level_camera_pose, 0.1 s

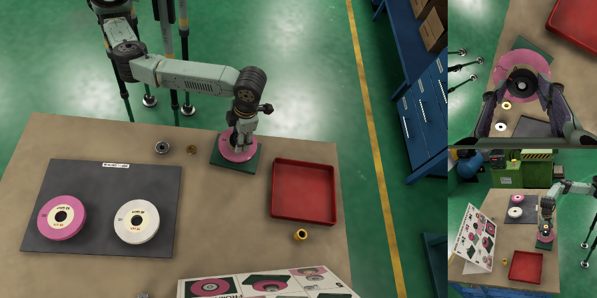R 105 835 511, 0 100 0, 29 0 -96, 56. Camera 951, 6 87 49, 100 -7 0
R526709378500600500529500404056

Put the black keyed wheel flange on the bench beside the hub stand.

R526705378500600500529500404047
